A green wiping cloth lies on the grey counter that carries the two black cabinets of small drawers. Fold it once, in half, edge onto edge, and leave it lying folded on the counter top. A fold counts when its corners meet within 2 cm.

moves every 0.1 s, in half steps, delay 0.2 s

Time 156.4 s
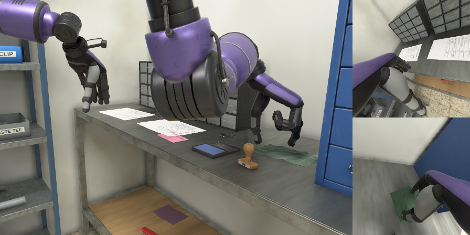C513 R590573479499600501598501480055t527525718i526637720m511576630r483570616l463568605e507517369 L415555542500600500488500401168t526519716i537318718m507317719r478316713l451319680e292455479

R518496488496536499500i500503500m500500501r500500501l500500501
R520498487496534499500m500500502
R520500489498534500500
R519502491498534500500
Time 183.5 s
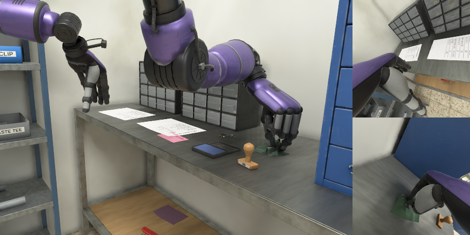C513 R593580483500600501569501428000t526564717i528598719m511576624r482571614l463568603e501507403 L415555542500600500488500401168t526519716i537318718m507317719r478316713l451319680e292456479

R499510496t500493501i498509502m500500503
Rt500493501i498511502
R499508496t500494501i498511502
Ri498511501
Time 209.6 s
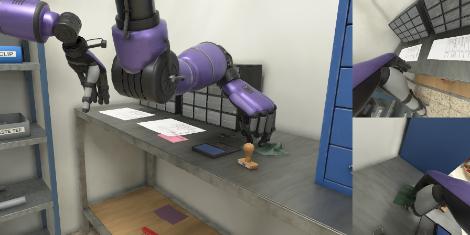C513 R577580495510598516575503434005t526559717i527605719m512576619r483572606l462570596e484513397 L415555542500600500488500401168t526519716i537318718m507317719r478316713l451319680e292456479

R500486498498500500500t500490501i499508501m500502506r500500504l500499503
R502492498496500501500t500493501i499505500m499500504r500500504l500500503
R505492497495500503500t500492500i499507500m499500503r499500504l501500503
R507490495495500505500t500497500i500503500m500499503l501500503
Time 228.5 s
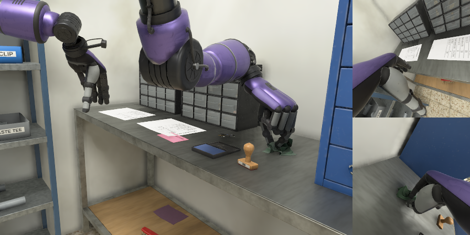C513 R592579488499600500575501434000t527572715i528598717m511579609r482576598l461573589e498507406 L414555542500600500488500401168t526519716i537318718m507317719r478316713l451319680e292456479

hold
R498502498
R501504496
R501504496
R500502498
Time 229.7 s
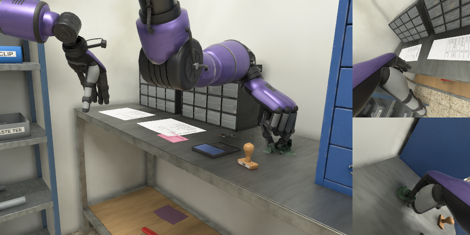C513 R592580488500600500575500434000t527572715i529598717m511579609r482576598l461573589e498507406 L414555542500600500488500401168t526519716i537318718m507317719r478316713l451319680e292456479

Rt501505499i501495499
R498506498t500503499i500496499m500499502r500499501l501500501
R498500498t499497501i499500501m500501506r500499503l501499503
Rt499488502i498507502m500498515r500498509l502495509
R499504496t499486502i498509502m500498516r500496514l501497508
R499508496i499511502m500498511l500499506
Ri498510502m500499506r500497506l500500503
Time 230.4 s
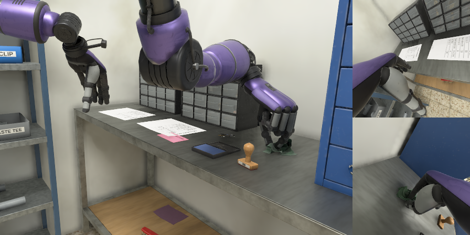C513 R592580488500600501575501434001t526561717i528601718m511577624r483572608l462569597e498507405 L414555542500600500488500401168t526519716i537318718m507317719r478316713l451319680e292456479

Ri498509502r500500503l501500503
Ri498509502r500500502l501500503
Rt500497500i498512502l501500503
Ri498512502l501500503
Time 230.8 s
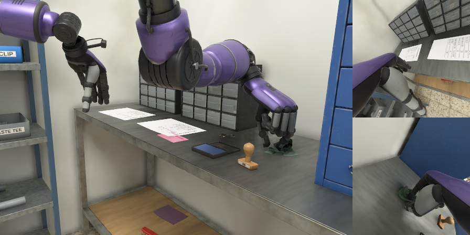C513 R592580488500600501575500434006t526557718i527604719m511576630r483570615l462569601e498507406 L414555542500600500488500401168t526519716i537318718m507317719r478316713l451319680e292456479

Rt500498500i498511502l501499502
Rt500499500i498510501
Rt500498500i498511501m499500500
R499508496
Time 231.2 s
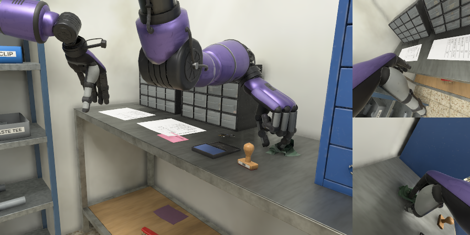C513 R592580488500600500575500434012t526555717i527610719m511576630r483570616l463568604e498507406 L414555542500600500488500401168t526519716i537318718m507317719r478316713l451319680e292456479

Rt500496500i498511501
hold
Rt501496500i499511501
hold
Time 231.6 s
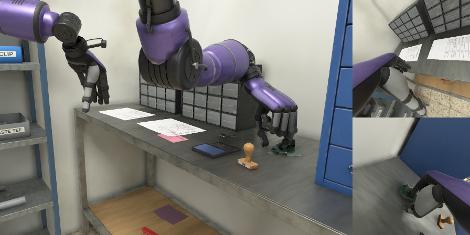C513 R592580488500600500575500434018t526551717i526616719m511576630r483570616l463568604e498507406 L414555542500600500488500401168t526519716i537318718m507317719r478316713l451319680e292456479

R501508494t500496500i499510501
hold
Rt500496500i499508501
R499508496t500497500
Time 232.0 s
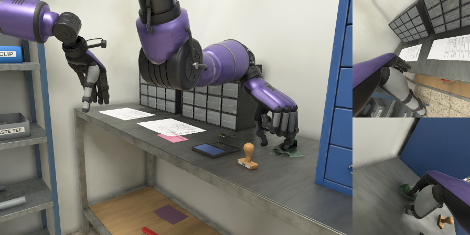C513 R592580488500600500575500434027t526547717i526623720m511576630r483570616l463568604e498507406 L414555542500600500488500401168t526519716i537318718m507317719r478316713l451319680e292456479

Rt501495500i500507500
Rt500497500i500505500
Rt500496500i500507500
Rt500496500
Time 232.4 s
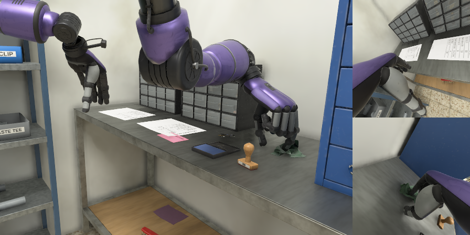C513 R592580488500600500575500434033t526542717i526627720m511576630r483570616l463568604e498507406 L414555542500600500488500401168t526519716i537318718m507317719r478316713l451319680e292456479

Rt500495500i499507500
hold
Rt500496500i500506500
hold
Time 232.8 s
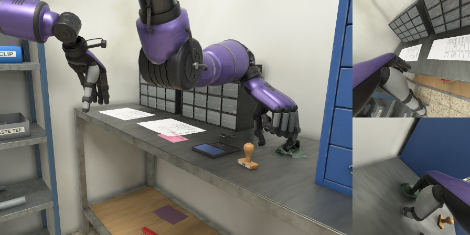C513 R592580488500600500575500434040t526537717i526631719m511576630r483570616l463568604e498507406 L414555542500600500488500401168t526519716i537318718m507317719r478316713l451319680e292456479

R499508494i500504501
hold
Ri500501501
hold
Ri499500500
Ri499499500
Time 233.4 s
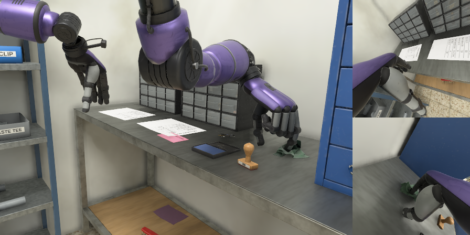C513 R592580488501600500575499434044t526534717i526633720m510576630r483570616l463568604e498507406 L414555542500600500488500401168t526519716i537318718m507317719r478316713l451319680e292456479

R501498496500500500500t500502500i499500500
R499496496i500499500
R498496498503500505500t500506499i501494499m500500498r500501498l500501499
R498492498t500503500i501495500m500501500r500501500l500500501
R500482498t500502500i500495500m500500501l500500501
R500476498t500502501i500496501r500500501
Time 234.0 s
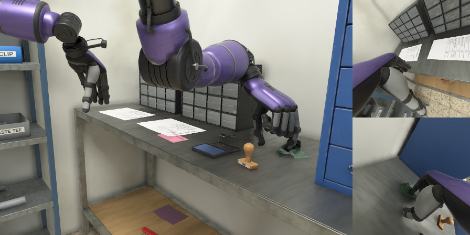C513 R592579488500600500575501434039t526538717i527630719m511576629r483571615l463569603e498507405 L414555542500600500488500401168t526519716i537318718m507317719r478316713l451319680e292456479

R498472498t500503500i500495500
R498464500t500505500i500494500
R497452504t500504500i500494500
R495446507t500505500i499494500
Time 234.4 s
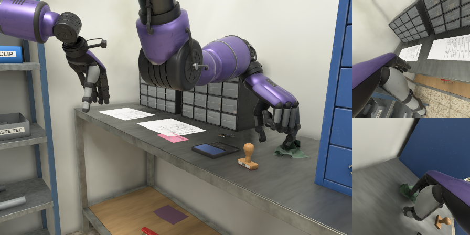C513 R591575488499600501575501434034t527541718i527625720m511576630r483571616l462568605e498507405 L414555542500600500488500401168t526519716i537318718m507317719r478316713l451319680e292456479

R492446511t500501500i499498499
R490454513t500507499i500493498m500501498r500500498l501500498
R490460517t500503500i500495500m500501500r500499500l501500500
R492472515t500503500i499498500
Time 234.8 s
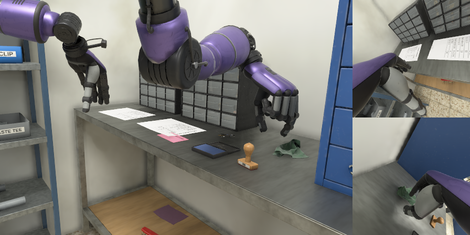C513 R590564490500600501575501434026t526545717i527620719m511576630r483571616l462568605e497505408 L414555542500600500488500401168t526519716i537318718m507317719r478316713l451319680e292456479

R492480511t500502501i499498501r500500501
R495490505t500503500i500496500
R498494502t500503500m499500501
Rt500503499i501496499m499500500r500500499l500500499
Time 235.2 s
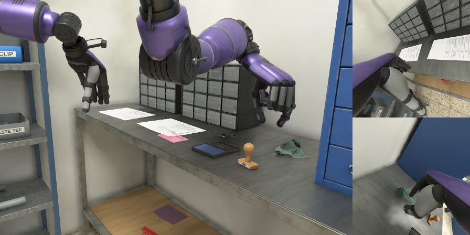C513 R589558493499600501575501434020t526550718i527617720m511576629r483570616l463568604e497504411 L414555542500600500488500401168t526519716i537318718m507317719r478316713l451319680e292456479

Rt500507498i501493498m499500495r500501495l500501496
Rt500501500i501498500m499500500r499500500l500500499
R503502492l500500502
R510506485t500500501i501500500m499500502r500500502l501500501
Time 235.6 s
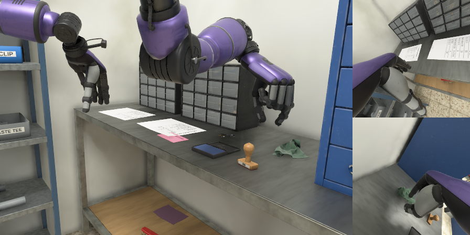C513 R589558494499600501575501434011t527556716i528609718m510576627r483571613l463569602e497504412 L415555542500600500488500401168t526519716i537318718m507317719r478316713l451319680e292456479

R520514473502500502500t500508498i501493498m499500495r500501496l501501496
R529520464t500501500i500499500m499500500r501500500l501500500
R534524456504502503500t500503499i500498499m499500498r500500498l500500499
R532526456t500494501i500504501m499500504r500500503l500499503
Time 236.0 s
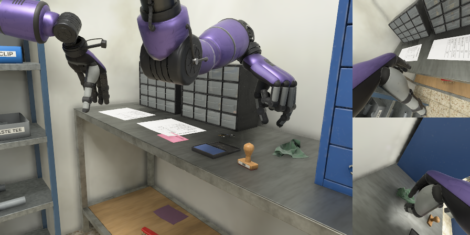C513 R591560491499600501575501434009t527556717i530608718m509576627r483571614l463569602e498504410 L414555542500600500488500401168t526519716i537318718m507317719r478316713l451319680e292456479

R532524458i501503501m498500503
R530526460502500500500i502504501m498500503
R529524464m498500500
R525522467i501501501m498500500
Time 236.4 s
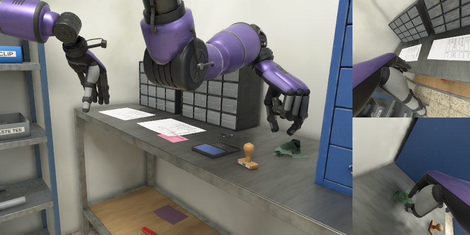C513 R599566482497600503575504434013t527554717i531610719m508576630r483570615l463568604e502508402 L414555542500600500488500401168t526519716i537318718m507317719r478316713l451319680e292456479

R516518476
R510516485e519490509
R505508491i501500500m498500500
hold
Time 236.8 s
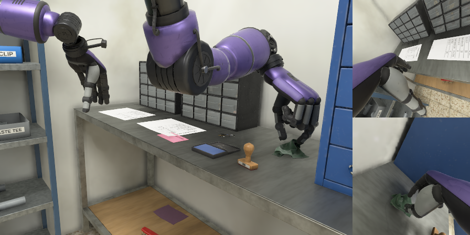C513 R603571476496600504575505434014t526553717i533611720m506576630r483570616l463568604e504509398 L415555542500600500488500401168t526519716i537318718m507317719r478316713l451319680e292456479

Rm498500500
Ri501501500m498500500
Rm498500500
Rm498500500
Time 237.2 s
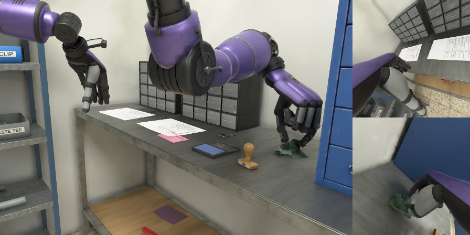C513 R604572476497600503575505433014t526553717i535610720m504576630r483571616l463568604e504509398 L415555542500600500488500401168t526519716i537318718m507317719r478316713l451319680e292456479

R498500498i500501500
R499508496500504500500
R499514496500508500500
R499518496500510500500
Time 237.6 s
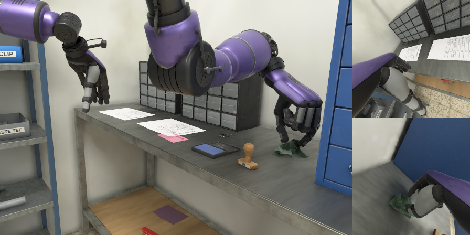C513 R604573476497600503574504433014t526553717i537610720m503576630r483571616l463568604e504509398 L414555542500600500488500401168t526519716i537318718m507317719r478316713l451319680e292456479

R499516496500510500500
R497514494500510500500
R497514494500508500500
R499512496500506500500
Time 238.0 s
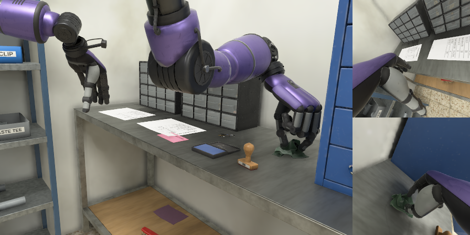C513 R604577475497600503569505428014t526553717i537610720m503576630r483571616l463568604e504508400 L415555542500600500488500401168t526519716i537318718m507317719r478316713l451319680e292456479

R499508496500504500500i498501500m501500500
Rt500501500i495503499m503500499
Rt500507499i495497498m504500496r500500496l501501497
R498498498t501513497i497491497m503499494r500500495l501501495
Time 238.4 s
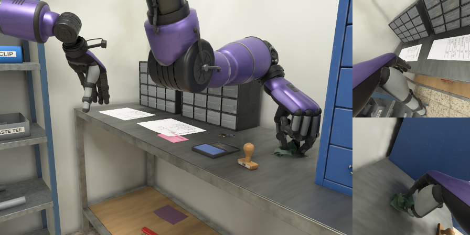C513 R603579475497600503566505425014t526553717i535611719m505576630r483571616l463568604e503508401 L415555542500600500488500401168t526519716i537318718m507317719r478316713l451319680e292456479

Rt501516496i499486496m502499494r500500495
R500500498i499490497m502500494r500500495l501501496
R500502498t500504499i498496499m502500494r500501495l501501496
R500504498t500497501i498502501m501500495r500501495l501501496
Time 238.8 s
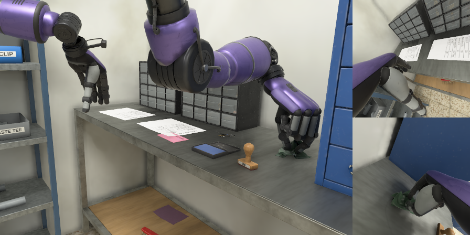C513 R603579475497600503566504425000t528568714i532600716m508575623r483570610l463569600e503508401 L415555542500600500488500401168t526519716i537318718m507317719r478316713l451319680e292456479

R498504498t500494502i498505502m501500495r499501495l500501496
R499506496t499494502i498506502m501500495r499501495l500501496
R499506496t499495502i498505502m501501495r499501495l500501496
R500506498t499496502i498504502m500502498r500502498l500501498
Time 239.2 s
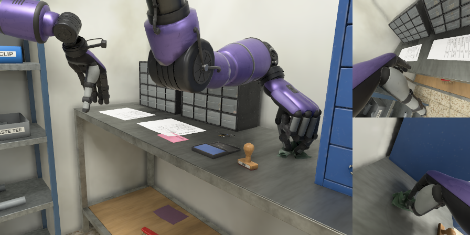C513 R603580475497600503566504425000t527565715i529602717m511576615r483571603l462571593e503508401 L415555542500600500488500401168t526519716i537318718m507317719r478316713l451319680e292456479

R498508498t499496502i498505502m500501502r500502501l501500501
Rt500497501m500500504r500500502l501499503
R501508496t500496501i499505501m500501505r500499503
Rt500494501i499506502m500501507r500498508l500499503
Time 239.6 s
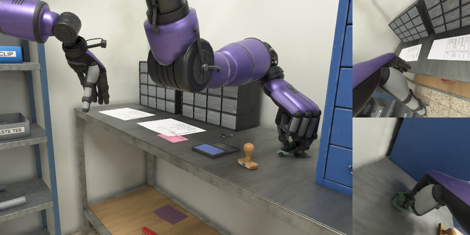C513 R603580475497600504566504425001t526562717i528603718m511576615r483573602l462571593e503507401 L414555542500600500488500401168t526519716i537318718m507317719r478316713l451319680e292456479

R501508496498498500500t500487501i498512502m500500506r500499506l502495506
R501508496498496500500t500492501i498507502m500500504r500499504l501498509
Rt500487500i498515501m500500504r500500504
R501508494500498500500t500493500i498511501m500500504l500501504
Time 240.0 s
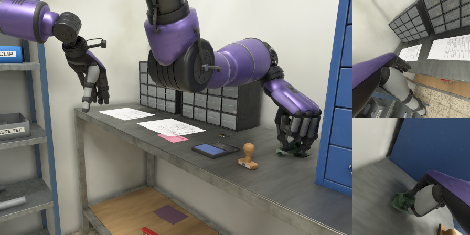C513 R604580475498600503567504426011t526554717i528607718m511577621r483571609l463568598e504507401 L414555542500600500488500401168t526519716i537318718m507317719r478316713l451319680e292456479

R501508494500496500500t500487500i498518501m499500504r500500504
R501508496t501491501m499500504r500500503
R501508496500498502500t501488501i499519502
R501508496500498502500t501489501i499518502m500499503
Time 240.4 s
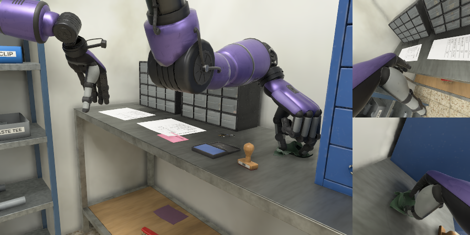C513 R604580475498600503569503428025t526545717i527616718m511577626r483570614l463568604e504508400 L414555542500600500488500401168t526519716i537318718m507317719r478316713l451319680e292456479

Rt500490500i499518501
R501510496500498500500t500493500i499516501
Rt500496500
R501508494502498502500i499512500
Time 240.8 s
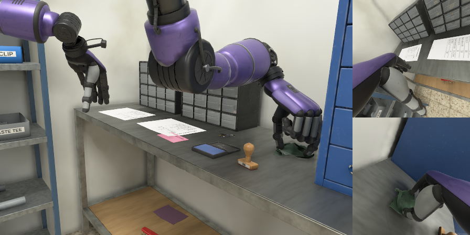C513 R605580475499600502570502429043t527534717i526630719m511576630r483571615l463568604e504508400 L414555542500600500488500401168t526519716i537318718m507317719r478316713l451319680e292456479

Rt499501500i499505500
R501508494502498502500t499501500i500496500
R501508496t499505500i500500501
R500508498502498502500t500506500i501499500m500500499
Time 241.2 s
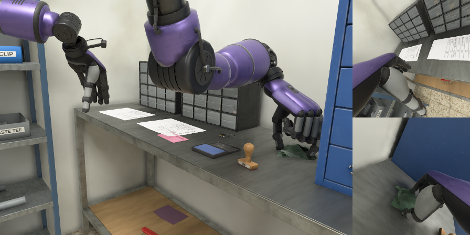C513 R605580474499600501571502429048t527532718i526636719m511576630r483571615l463568604e504508399 L414555542500600500488500401168t526519716i537318718m507317719r478316713l451319680e292456479

Rt501504500
R500506498t500498500
Rt500494500m500500501
Rt499494500
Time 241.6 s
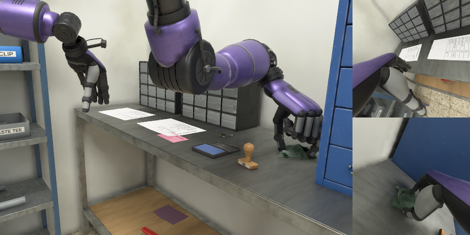C513 R605580474500600501571501430042t527537718i526634719m511576629r483571615l463568604e504508399 L414555542500600500488500401168t526519716i537318718m507317719r478316713l451319680e292456479

Rt500496500i500500501
R500506500502498502500
hold
Ri501500501
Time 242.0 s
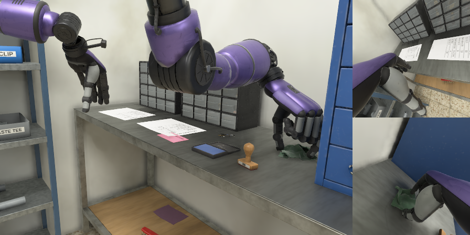C513 R605580474499600501571501430048t526531718i526634719m511576630r483571615l463568604e504508399 L414555542500600500488500401168t526519716i537318718m507317719r478316713l451319680e292456479

R500498498500500500500t500502500i501498501
R498494498502500502500
R498492498i500498500
R498482498i500500499
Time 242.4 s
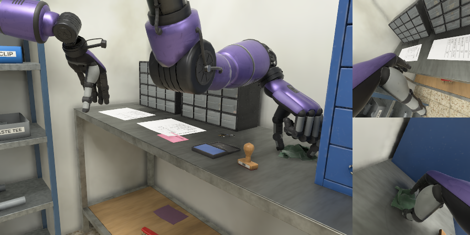C513 R606580474500600500571501430046t526532718i527632720m511576630r483571615l463568604e504508399 L415555542500600500488500401168t526519716i537318718m507317719r478316713l451319680e292456479

R498476498502498502500t500498500i500502499
R500480498502492502500t500497500i500503500
R500490498500486500500
R498492498500476500500t500496500i500504500 L501498496
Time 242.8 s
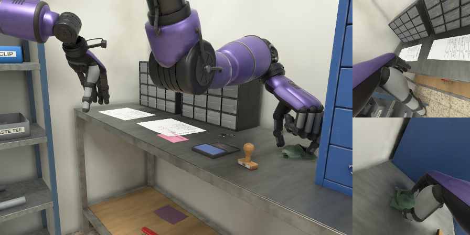C513 R605576474498600502573503432048t526530718i527634719m511576630r483571615l463568604e504509398 L414555542500600500488500401168t526519716i537318718m507317719r478316713l451319680e292455479

R498490498500468500500t500498500i500502500
R500486498502464500500t500495500i500505500
R500488498502464500500t500498500i500502500
R502488498502464500500t500494500i500506500e530506456
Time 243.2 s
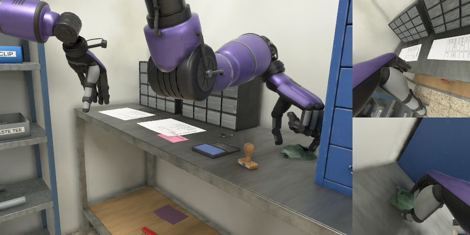C513 R605574475498600500586502450054t526527718i527637720m511576630r483571615l463568604e504512390 L415555542500600500488500401168t526519716i537318718m507317719r478316713l451319680e292455479

R502490498502462500500t500497500i500502500e550502446
R503488496502464500500t500494500i500506500e545500452
R500488498504464503500t500497500i500502500e532500462
R500488500504464503500t500494500i500506500
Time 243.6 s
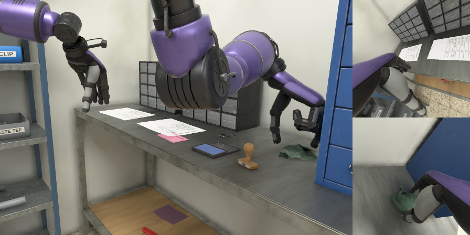C513 R606572475499600499597501475062t526521718i527642720m511576630r483571615l463568604e511515376 L415555542500600500488500401168t526519716i537318718m507317719r478316713l451319680e292455479

R502488500504464503500t500496500
R504490501504464501500i500503500
R506488501504464501500
R504492501504464503500
